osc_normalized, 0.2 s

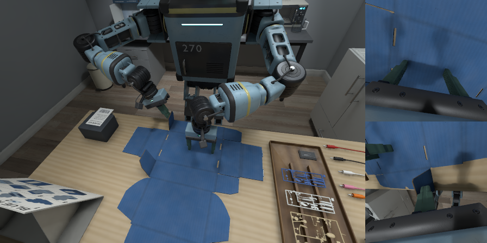R 385 -114 66, 1 46 -89, -4 -88 -46, 0. L 506 59 15, 0 0 -100, -1 -100 0, 84. Base. Camera 942 123 602, -69 -21 -70, -23 97 -7

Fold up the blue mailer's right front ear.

[0.004, 0.148, -0.056, -0.112, 0.008, 0.001, 1.00, 0.000, 0.000, 0.000, 0.000, 0.000, 0.000, -0.53, 0.000, 0.000, 0.000]
